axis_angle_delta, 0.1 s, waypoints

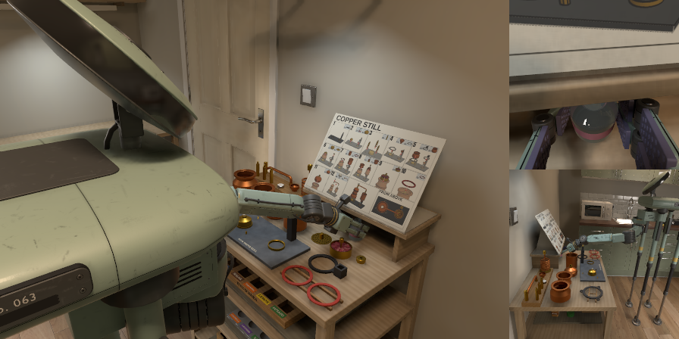R 947 177 45, 84 -10 -53, -12 -99 0, 45. Base. Camera -5 -490 715, 56 74 -38, 79 -61 0

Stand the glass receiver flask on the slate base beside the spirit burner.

position: -3.0 -4.0 1.0; gripper: 3.7
base: 0.0 0.0 0.0
